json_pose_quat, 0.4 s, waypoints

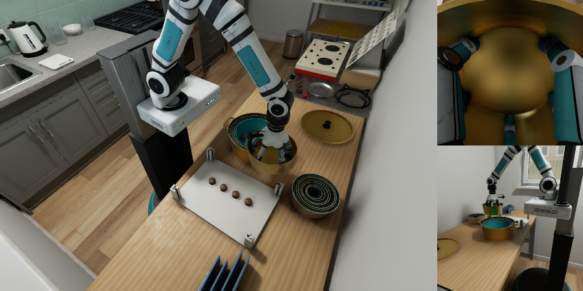R 505 84 158, 0 0 -100, 16 99 0, 125, tips 0 -72 150, 67 -23 152, 41 56 153, -41 56 153, -67 -23 153. Base. Camera 706 -472 835, -43 52 -74, 79 61 -3
{"arm": {"position": [0.505, 0.084, 0.158], "rotation": [0.002, 0.080, 0.997, -0.002], "gripper": 0.125, "thumb": [0.000, -0.072, 0.150], "index": [0.067, -0.023, 0.152], "middle": [0.041, 0.056, 0.153], "ring": [-0.041, 0.056, 0.153], "little": [-0.067, -0.023, 0.153]}, "base": [0.000, 0.000, 0.000]}

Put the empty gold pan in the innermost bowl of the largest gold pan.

{"arm": {"position": [0.433, 0.154, 0.159], "rotation": [0.000, 0.077, 0.997, 0.002], "gripper": 0.158, "thumb": [0.000, -0.100, 0.141], "index": [0.102, -0.034, 0.137], "middle": [0.063, 0.086, 0.139], "ring": [-0.063, 0.086, 0.138], "little": [-0.102, -0.034, 0.138]}}
